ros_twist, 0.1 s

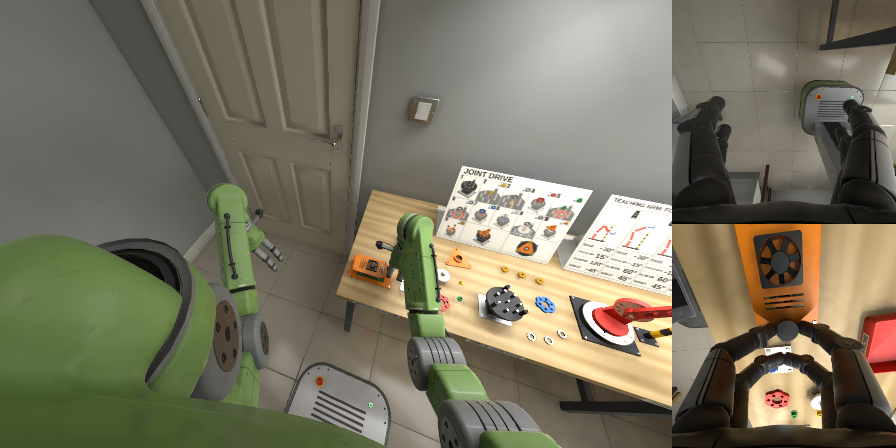R 515 -42 60, 0 1 -100, 100 -5 0, 19, tips 19 -13 146, 18 22 149, -18 5 139, -18 -6 140. L 354 394 166, 0 0 -100, 0 -100 0, 126, tips 18 74 147, 18 -74 147, -18 -74 147, -18 74 147. Base. Camera 102 28 792, 58 22 -78, 35 -94 0

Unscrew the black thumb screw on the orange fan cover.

right_twist: {linear: {x: 0.020, y: -0.001, z: 0.000}, angular: {x: 0.01, y: -0.02, z: 0.72}}
right_gripper: {position: 0.004}
right_thumb: {thumb_x: 0.000, thumb_y: 0.000, thumb_z: 0.000}
right_index: {index_x: 0.000, index_y: 0.000, index_z: 0.000}
right_middle: {middle_x: 0.000, middle_y: 0.000, middle_z: 0.000}
right_ring: {ring_x: 0.000, ring_y: 0.000, ring_z: 0.000}
left_twist: {linear: {x: 0.000, y: 0.000, z: 0.000}, angular: {x: 0.00, y: 0.00, z: 0.00}}
left_gripper: {position: 0.126}
left_thumb: {thumb_x: 0.000, thumb_y: 0.000, thumb_z: 0.000}
left_index: {index_x: 0.000, index_y: 0.000, index_z: 0.000}
left_middle: {middle_x: 0.000, middle_y: 0.000, middle_z: 0.000}
left_ring: {ring_x: 0.000, ring_y: 0.000, ring_z: 0.000}
cmd_vel: {linear: {x: 0.000, y: 0.000}, angular: {z: 0.00}}
